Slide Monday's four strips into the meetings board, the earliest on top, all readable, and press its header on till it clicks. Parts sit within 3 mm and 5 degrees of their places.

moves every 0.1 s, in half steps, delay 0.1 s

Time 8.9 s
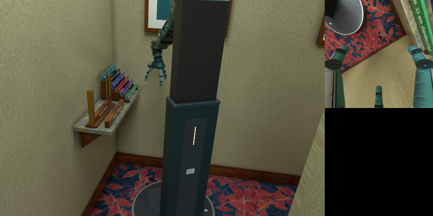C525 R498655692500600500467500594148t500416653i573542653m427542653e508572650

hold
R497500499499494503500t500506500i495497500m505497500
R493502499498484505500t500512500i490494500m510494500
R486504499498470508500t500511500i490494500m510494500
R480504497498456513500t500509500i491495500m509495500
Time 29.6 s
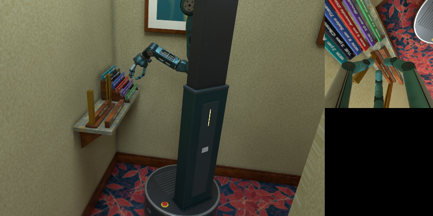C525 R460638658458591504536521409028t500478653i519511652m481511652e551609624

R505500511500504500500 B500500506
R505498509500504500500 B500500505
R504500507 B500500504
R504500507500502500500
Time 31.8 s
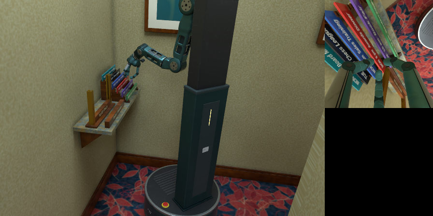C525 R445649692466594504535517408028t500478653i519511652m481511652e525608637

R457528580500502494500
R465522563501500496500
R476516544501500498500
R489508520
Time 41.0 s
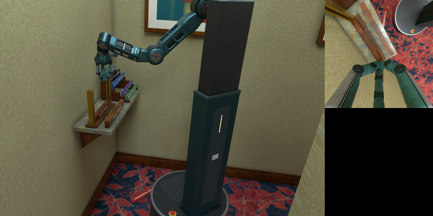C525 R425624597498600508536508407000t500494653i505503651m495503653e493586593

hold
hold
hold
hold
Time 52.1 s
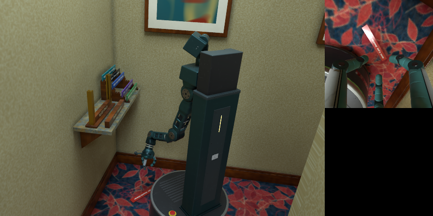C525 R485817656493599507529495596058t500463653i532519653m468519652e534728627

R500542500e502544499
R500544500e500544500
R500544500e500544500
R500542500e500544500
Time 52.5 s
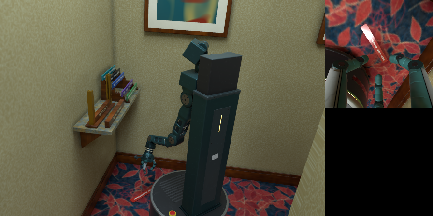C525 R485826656493600507529495596058t500463653i532519653m468519652e534737627

R500544500e500544500
R499544498e500544500
R500546500e500544500
R500542500e502544499
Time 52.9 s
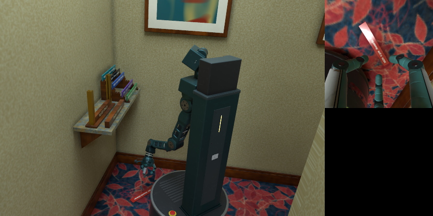C525 R485834656493599507529495596058t500463653i532519653m468519652e534746627

R500544500e500544500
R500542500e500544500
R500544500e500544500
R500542500e502544499
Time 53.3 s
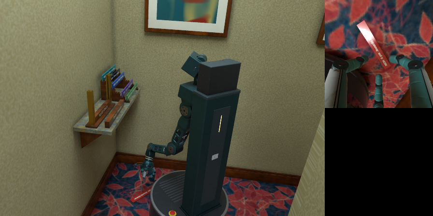C525 R485843656493599507529495596058t500463653i532519653m468519652e534755627

R500544500e500544500
R500544500e500544500
R500544500e500544500
R500542500e502544499
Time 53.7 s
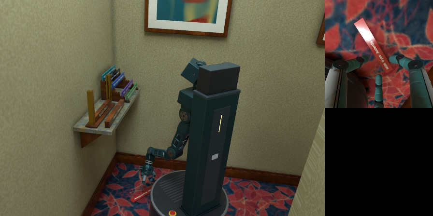C525 R485853656493599507529495596058t500463653i532519653m468519652e534764627

R500544500e500544500
R500542500e501546498
R500536500e505548495
R500526500e505540495
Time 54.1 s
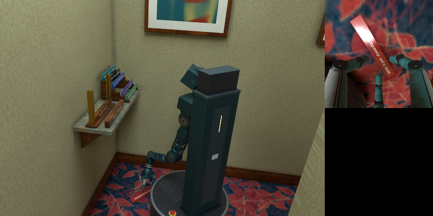C525 R485861656493599507529495596058t500463653i532519653m468519652e535773626

R500518500e503524497
Re500510500
R500504500
hold
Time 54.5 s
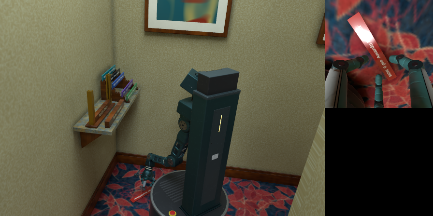C525 R485864656493599507529495596058t500463653i532519653m468519652e535777626

hold
hold
R504500491497500497500
R507500481495500495500
R506500484495500495500
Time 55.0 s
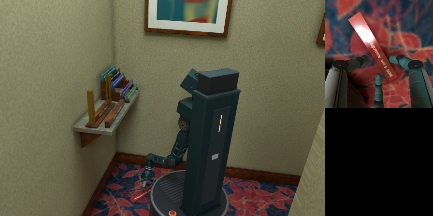C525 R486864654495600506529496596058t500463653i532519653m468519652e535777625

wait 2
R500500500
hold
R500510500e502510499
R500528500e502528499
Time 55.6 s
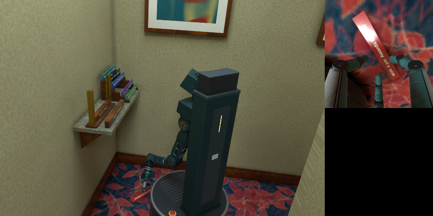C525 R486864653496600504529497596058t500463653i532519653m468519652e535777626

R500544500e500542500
R500550500e499546502
R500552500e499544502
R500544500e502544499
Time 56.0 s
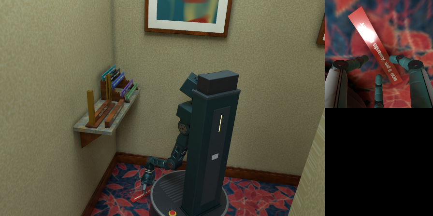C525 R486873653496600504529497596058t500463653i532519653m468519652e535786626

R500528500e503538495
R500510500
hold
hold
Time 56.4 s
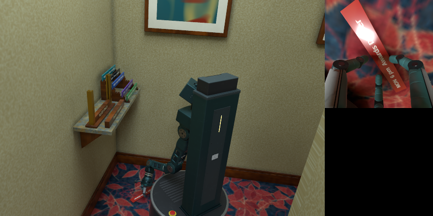C525 R486878653496600504529497596058t500463653i532519653m468519652e535791625

hold
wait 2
R501502498
hold
hold
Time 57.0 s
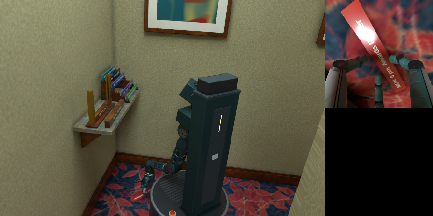C525 R486878653496600504529497596058t500463653i532519653m468519652e535791625

hold
R502504499
R502512499e502514499
R500520500e501522498
R500518500e501522498
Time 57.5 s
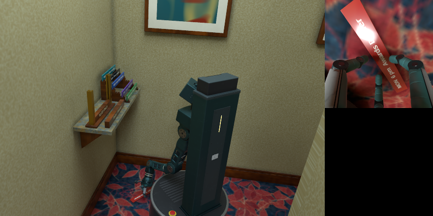C525 R486880653496600504529497596058t500463653i532519653m468519652e535793625

hold
hold
Ri502501501
hold
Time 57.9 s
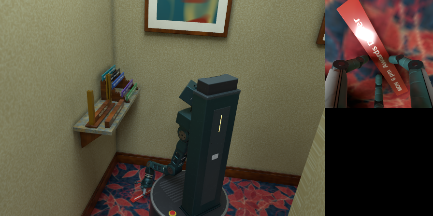C525 R486881653495600505529497596057t500463653i531518652m468519652e536794625

Ri502501501
Ri503502501
R500504500
R499504502497500497500i503502502
R497506503
R497506503497500495500
R497502503497500497500
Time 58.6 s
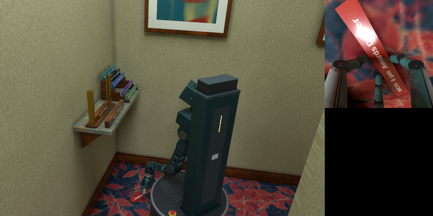C525 R486881653497600503529498596060t500463653i534520653m468519652e534794627

R497502503
Ri498499499
R499500502500500500500
hold
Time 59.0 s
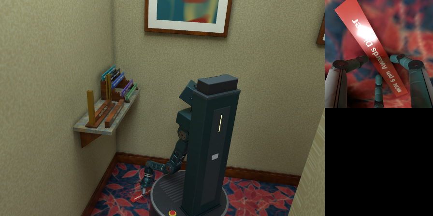C525 R485881654498600502529499596059t500463653i533519653m468519652e533793628

Rt500500499
Rt500498499i501501499m498501500
Ri501501500
Rm497502501
hold
Rt500500501m499501500
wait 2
R500498500
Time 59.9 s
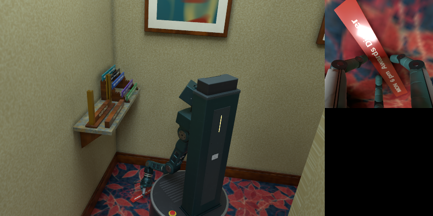C525 R485881654498600502529498596063t500461653i534520653m466520652e533793628

R500488500e499486502
R500476500e499472502
R500472500m501500500e499466502
R500482500e498480501
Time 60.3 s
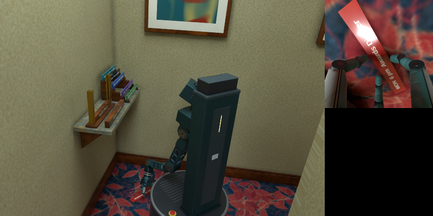C525 R485877654498600502529498596063t500461653i534520653m465520652e533789628

hold
hold
R498500499496508501500
R493500498492520502500
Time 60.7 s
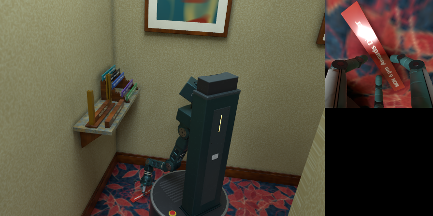C525 R485877654498600501530499595063t500461653i534520653m466520652e533788628

R491500498489528505500
R489500499488532507500
R489502497488534507500
R487502497487536506500
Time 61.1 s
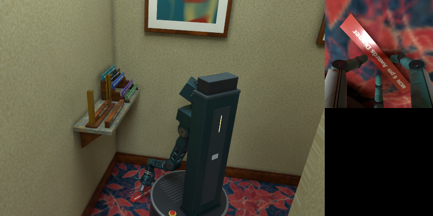C525 R483877653493600494550509586063t500461653i534520653m466520652e534788629

R487502497487534506500
R487500497488532507500
R491502498489526507500
R493506498493520504500
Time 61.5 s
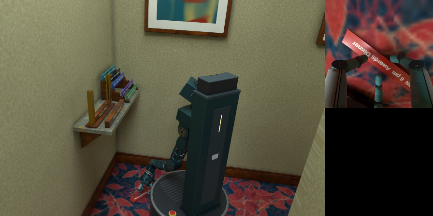C525 R480877652487598487567518572063t500461653i534520653m466520652e535788629

R496510501496512501500
R500514500
R501518502
R502518499
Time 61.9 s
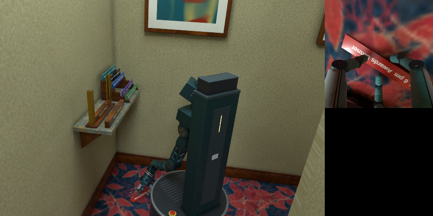C525 R480880652486598486571520568063t500461653i534520653m466520652e534787631

R501510502
R502506499
R502506499500500500500
hold
Rm500500501
hold
Rt500504500i499499501m502499501
R501506498t500506500i496498501m506496501
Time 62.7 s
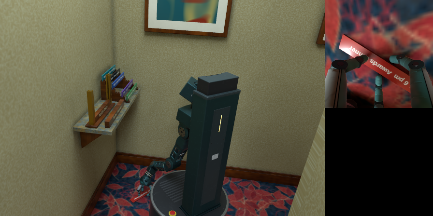C525 R480881653486598487571519568061t500461653i533519652m466520652e533787632

Ri496498500m509495500
Rt500506500i495497500m505497500
Rt500505500i495497500m501500500
Rm498501500
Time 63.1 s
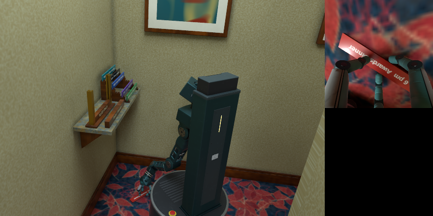C525 R480881653486598487571519568050t500469653i530517652m471517652e533787632

Ri496498500
Rt500504499i496498499m505497499
Rt500507497i492495497m510494497
Rt500509497i489494496m513493497
Rm511494497
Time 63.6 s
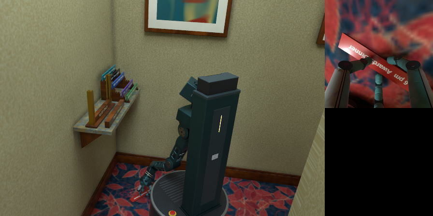C525 R480881653486598487571519568041t500476651i527515652m473516651e533787632

hold
Rt500492502i499499501m501499501
hold
Rt500492502i498499501m502499501
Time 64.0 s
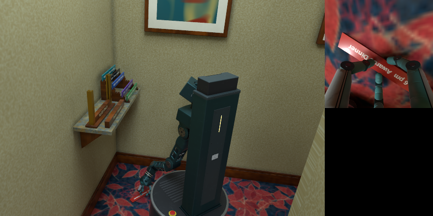C525 R480881653486598487571519568041t500476651i527515652m473516652e533787632

Rt500497501
Ri497498501m503498501
hold
R503496497e500492500
R503486495i497498500m504498500e501480502
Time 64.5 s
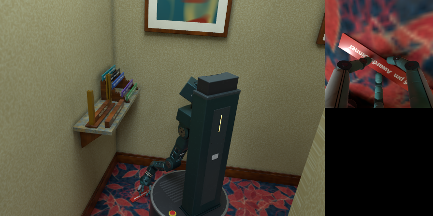C525 R480881653486598487571519568045t500471652i527515653m473516653e533787632

R501480498i496498499e499474502
R498484501e499482502
Ri500500499m500500499
R500500500i501501499m499501499
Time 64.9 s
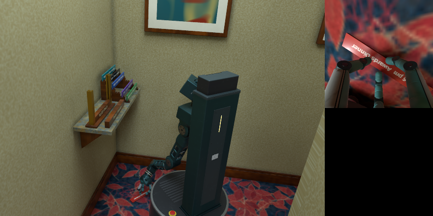C525 R480878652486598487571519568040t500471652i524514653m476514653e533783632

hold
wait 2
R500492500e502492499
R500480500e502480499
R500472500e500470500
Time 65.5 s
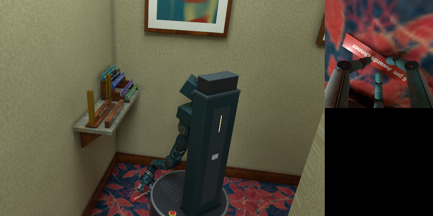C525 R480876652486598487571520568042t500471652i525514652m475514652e533782632

R499476498e500472500
R500488500e500486500
R500496500e500496500
hold
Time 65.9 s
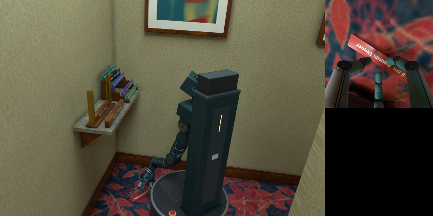C525 R480873652486598487571519568042t500471652i525514652m475514652e533778632

hold
hold
Rt500496501i504502501m496502501
Rt500485504i516509504m484509504
Rt500467504i532519504m472516504
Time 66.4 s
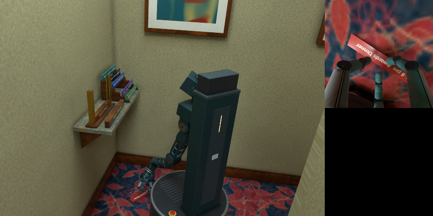C525 R480873652486598487571520568052t500466654i529517654m471517654e533778632

Rt500459501i535520501m461523500
Rt500462497i533519496m469518497
Rt500477496m480512496
Rt500489497m490506497
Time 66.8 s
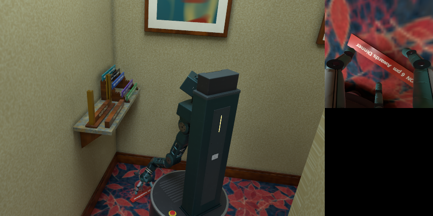C525 R480873652486598487571520568142t500420654i569540654m432539654e533778632

Rt500497499
Rt500498499
Rt500501500i499500500m500500499
Rt500513500i494497500m506497500
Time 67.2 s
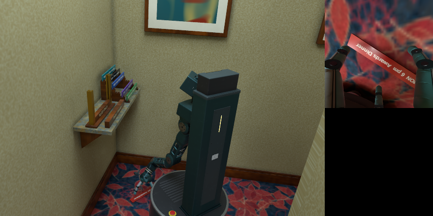C525 R480873652486598487571520568148t500416653i572542652m428542653e533778632

Rt500513500i490494500m510494500
Rt500510499i490494500m510494500
Rt500505500i490494500m510494500
Rt500504500i490494500m510494500
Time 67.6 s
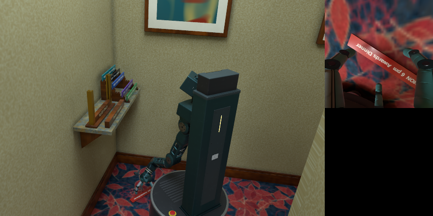C525 R480873652486598487571520568123t500430653i560535653m440535653e533778632

Rt500504500i490494500m510494500
Rt500506500i490494500m510494500
Rt500507500i490494500m510494500
Rt500508500i490494500m510494500
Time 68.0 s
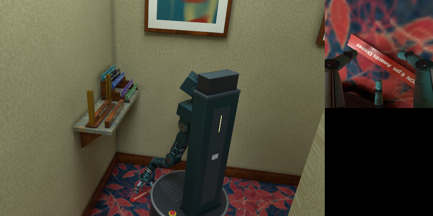C525 R480873652486598487571520568100t500437653i548528653m452528653e533778632

Rt500508500i490494499m510494499
Rt500509500i490494494m510494494
Rt500509500i490494490m510494490
Rt500508499i495497493m505497493
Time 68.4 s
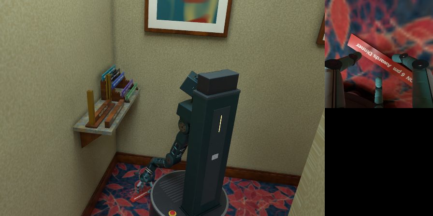C525 R480873652486598487571520568072t500448653i535520647m465520647e533778632

Rt500511495i497498494m503498494
Rt500512491
Rt500508495i498499498m503499498
Rt500502503i495497498m505497498
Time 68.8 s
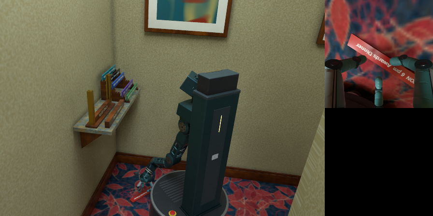C525 R480873652486598487571520568058t500461646i531518642m469518642e533778632

Rt500500499i500500501m500500501
Rt500502497i499500500m501500500
Rt500505496i497498499m503499499
Rt500501497i502501500m498501500
Rt500500497
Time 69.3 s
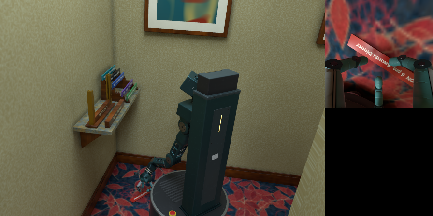C525 R480873652486598487571520568051t500464644i528516641m472516641e533778632

Rt500498499i504502503m496502503
Rt500494506i506504508m494504508
Rt500495507
hold
